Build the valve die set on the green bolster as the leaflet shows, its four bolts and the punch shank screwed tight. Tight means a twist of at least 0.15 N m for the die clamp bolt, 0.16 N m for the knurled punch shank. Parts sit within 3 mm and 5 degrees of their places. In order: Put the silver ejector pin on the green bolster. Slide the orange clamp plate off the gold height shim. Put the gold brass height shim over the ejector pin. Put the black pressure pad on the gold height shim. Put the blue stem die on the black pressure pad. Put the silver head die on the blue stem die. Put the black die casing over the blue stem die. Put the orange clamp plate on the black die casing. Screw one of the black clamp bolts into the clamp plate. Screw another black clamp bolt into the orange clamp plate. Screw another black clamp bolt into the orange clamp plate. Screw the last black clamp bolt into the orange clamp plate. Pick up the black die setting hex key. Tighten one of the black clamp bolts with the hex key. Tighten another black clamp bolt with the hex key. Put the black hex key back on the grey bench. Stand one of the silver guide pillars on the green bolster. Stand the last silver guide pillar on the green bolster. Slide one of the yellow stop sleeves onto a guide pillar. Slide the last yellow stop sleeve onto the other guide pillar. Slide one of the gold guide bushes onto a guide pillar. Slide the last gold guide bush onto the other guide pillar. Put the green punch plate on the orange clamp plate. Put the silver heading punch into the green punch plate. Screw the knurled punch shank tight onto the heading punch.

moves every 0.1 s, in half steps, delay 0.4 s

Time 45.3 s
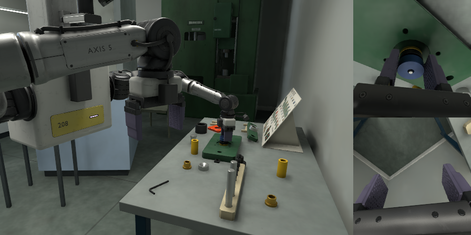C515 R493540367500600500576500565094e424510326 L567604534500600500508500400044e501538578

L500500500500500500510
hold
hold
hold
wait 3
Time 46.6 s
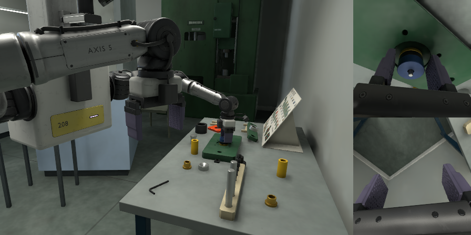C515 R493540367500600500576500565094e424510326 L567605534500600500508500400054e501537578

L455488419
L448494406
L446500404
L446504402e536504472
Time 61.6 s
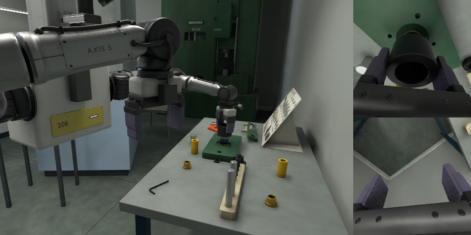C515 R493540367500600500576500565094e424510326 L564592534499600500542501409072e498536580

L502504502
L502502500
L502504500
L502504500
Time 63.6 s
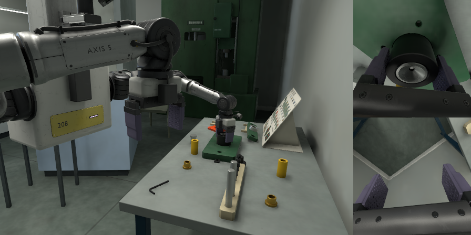C515 R493540367500600500576500565094e424510326 L564604533499600500542501409072e500537579

L502500500500500500510
hold
hold
hold
hold
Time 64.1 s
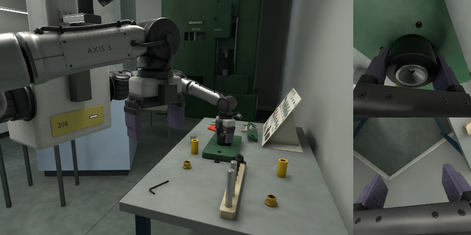C515 R493540367500600500576500565094e424510326 L564605534500600500541500409072e500537579

hold
hold
hold
hold
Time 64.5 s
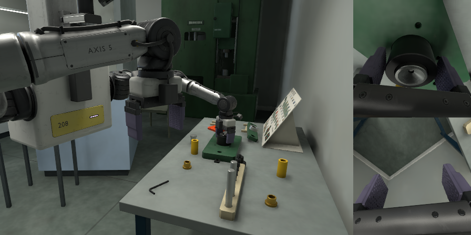C515 R493540367500600500576500565094e424510326 L565605533500600500541500409082e500537579

hold
L498500500
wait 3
L500476500
L500452502
L499446510500496500500
L499454522500490500500
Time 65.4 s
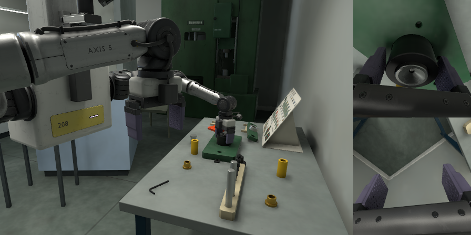C515 R493540367500600500576500565094e424510326 L564605533500600500541500409082e500537579

L499468550500476500500
L501482578500462500500
L501490600500448500500
L501496606500438500500
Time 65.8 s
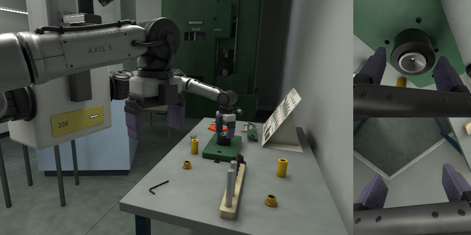C515 R493540367500600500576500565094e424510326 L564596535500600500543500410082e497535581

L501500604500432500500e469496520
L499502598502430500500e473498516
L500504592502432500500e479500513
L500506592500432500500
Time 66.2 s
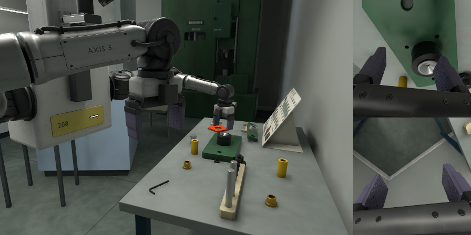C515 R493540367500600500576500565094e424510326 L564592549500600500564500423082e492534585

L502508592500432500500
L500510594502432500500
L502516596502432500500
L501522598502432500500
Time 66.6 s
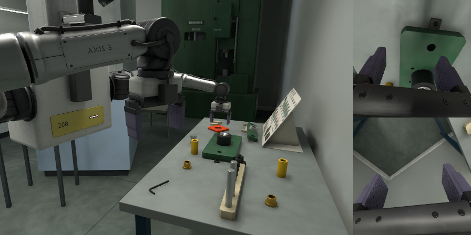C515 R493540367500600500576500565094e424510326 L564593570500600500593500464082e486533588

L500536596502436500500
L500546586500446498500
L500550560500460498500
L502546534502474500500
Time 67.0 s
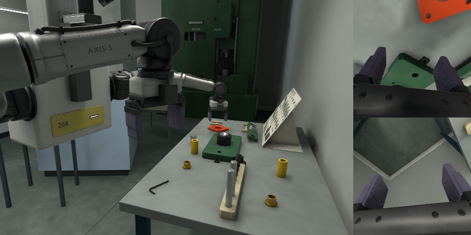C515 R493540367500600500576500565094e424510326 L565596593499600500598501521082e486533588

L501530512502488500500
hold
hold
L500500500
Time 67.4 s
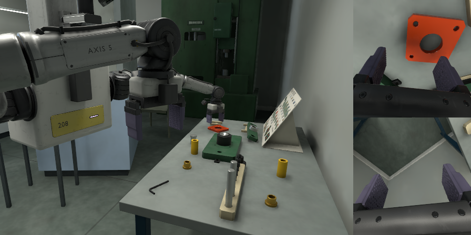C515 R493540367500600500576500565094e424510326 L565604608500600499585501552082e490535586

hold
hold
L500502498
L500502498
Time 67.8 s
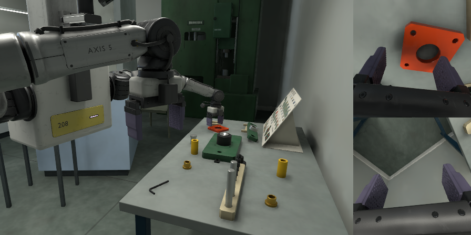C515 R493540367500600500576500565094e424510326 L565608610500600500582500557082e491536585

hold
hold
hold
L500504500500500500470
L500510500
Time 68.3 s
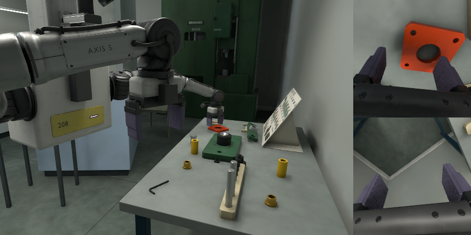C515 R493540367500600500576500565094e424510326 L565608610500600500582500557082e491536585

L500512500
L500512500
L502512500
L502512500
L500512500
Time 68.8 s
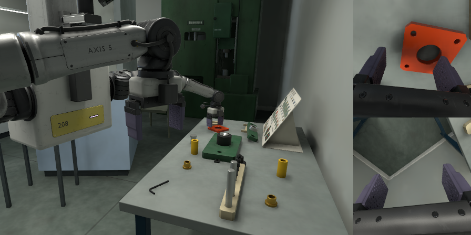C515 R493540367500600500576500565094e424510326 L565609610500600500582500557081e492536585

L500512500
L500516500
L500520500
L498516500
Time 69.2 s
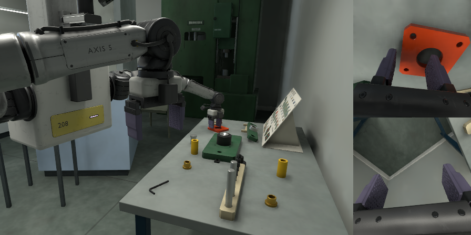C515 R493540367500600500576500565094e424510326 L565612610500600500582500557052e493537584

L500506500
hold
hold
hold
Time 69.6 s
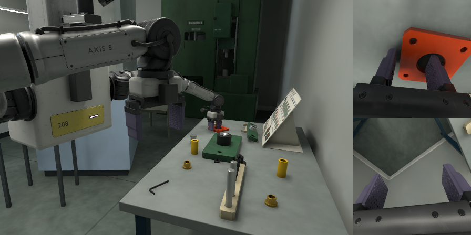C515 R493540367500600500576500565094e424510326 L565615610500600500582500557052e494537583

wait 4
L500500500500500500460
L500500500500500500460
L500500500500500500460
L500500500500500500460
L500500500500500500460
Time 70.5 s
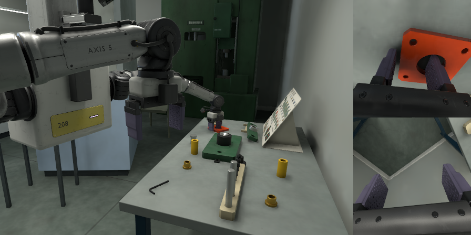C515 R493540367500600500576500565094e424510326 L565616610500600500582500557052e495538583

hold
L500494500
L500482500500498500500
L500466496500496500500
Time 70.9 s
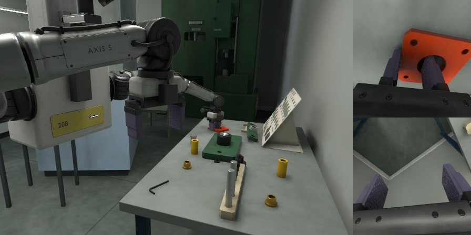C515 R493540367500600500576500565094e424510326 L565616610500600500582500557037e495538583

L503450492500496498500
L503438478500492498500
L501434460500490500500
L500438438500486500500e467488520
L499446420500482498500e471492518
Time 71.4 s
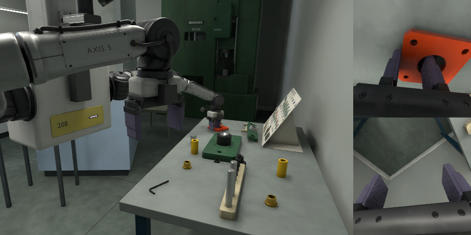C515 R493540367500600500576500565094e424510326 L565613609499600500582501558037e494537584

L500454406500480498500e477494512
L499462400500478498500
L499470396500478500500
L497476394500476500500
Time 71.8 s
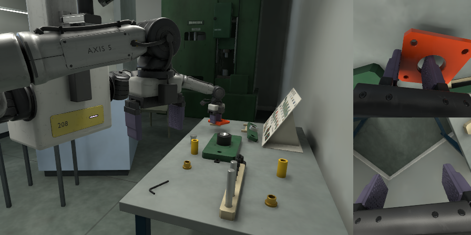C515 R493540367500600500576500565094e424510326 L564599598499600500576501565037e485533588

L499482392500476498500
L499486392500476498500
L499488392500478500500
L499490392500478500500
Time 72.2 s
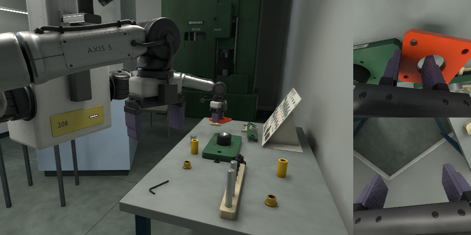C515 R493540367500600500576500565094e424510326 L563593580499600500566501575037e484532589

L499492396500480500500
L499496402500484500500
L498498412500486500500
L499500426502490498500
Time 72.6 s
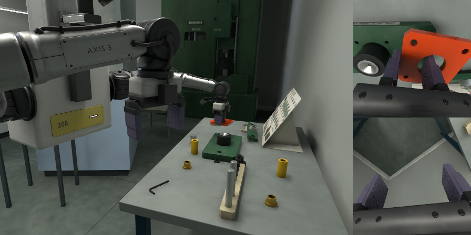C515 R493540367500600500576500565094e424510326 L563590554500600499549501587037e489533586

L500502442502492498500
L501508458
L500508474500498500500
hold
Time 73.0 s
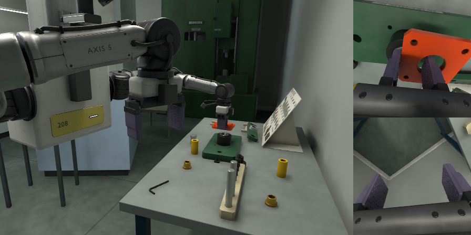C515 R493540367500600500576500565094e424510326 L562591534499600499538501592037e497535581

hold
hold
hold
hold
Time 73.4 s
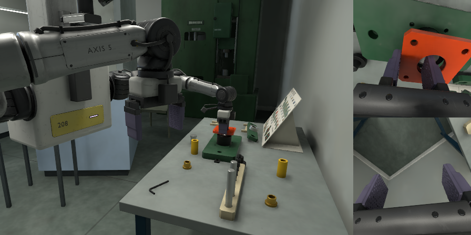C515 R493540367500600500576500565094e424510326 L561593526500600499536501593037e500536579

L504494502
hold
L504494502504500498500
hold
hold
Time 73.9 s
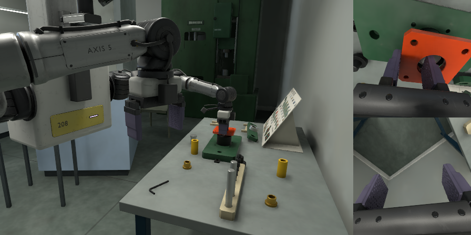C515 R493540367500600500576500565094e424510326 L561593526500600499536501593037e500536579

hold
L500496500500498500500
L500498498
L500502500502500500500
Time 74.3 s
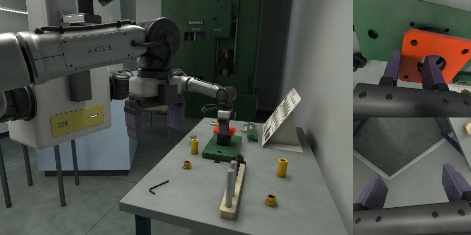C515 R493540367500600500576500565094e424510326 L562593526500600500536500593037e500536579

L502506500
L502506500
L502506500
L502506502
L502506502
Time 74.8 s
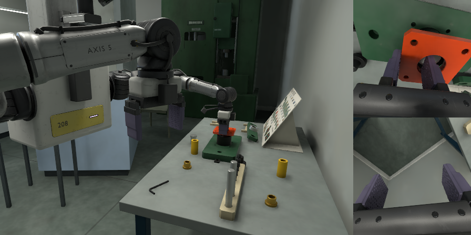C515 R493540367500600500576500565094e424510326 L562594526500600500535500594037e500536579

hold
hold
hold
L502500502500500500510
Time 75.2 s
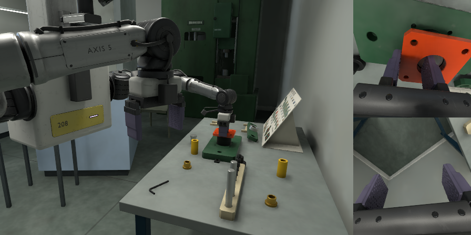C515 R493540367500600500576500565094e424510326 L562596526499600500535500594037e500536579

hold
L500500502
hold
hold
hold
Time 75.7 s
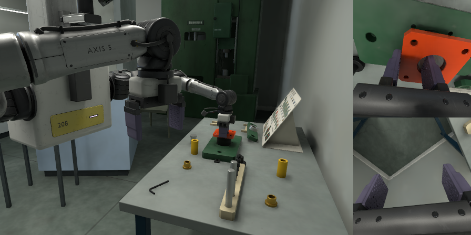C515 R493540367500600500576500565094e424510326 L562597526500600499535501594037e500537579

hold
L500500498
hold
hold
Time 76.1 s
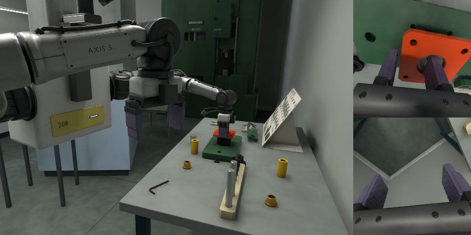C515 R493540367500600500576500565094e424510326 L562597526500600500535500594047e500537579

hold
hold
hold
L498500500
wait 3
L500486498
L501472492
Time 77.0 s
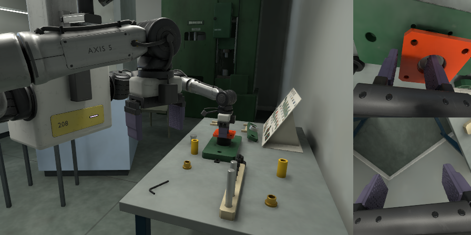C515 R493540367500600500576500565094e424510326 L562597526500600500535500594047e500537579

L502472470
L504480446
L505488420
L508492404e553508451
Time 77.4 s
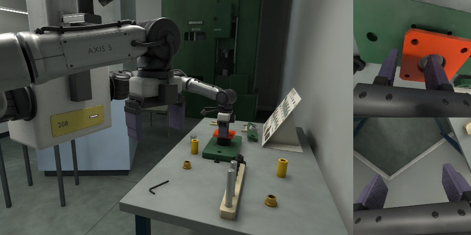C515 R493540367500600500576500565094e424510326 L562595526500600500535500594047e500536579

L509494398e556506444
L509496398
L507500398
L507502398
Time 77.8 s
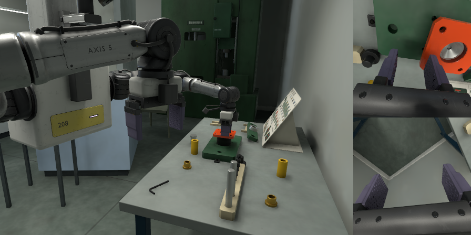C515 R493540367500600500576500565094e424510326 L563591510499600500535500594047e509538571

L507504400
L506506408
L505510428
L503514450
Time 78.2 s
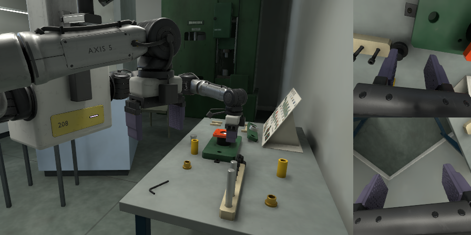C515 R493540367500600500576500565094e424510326 L564590489499600500535500594047e520540557

L502510476
hold
L500500500
hold
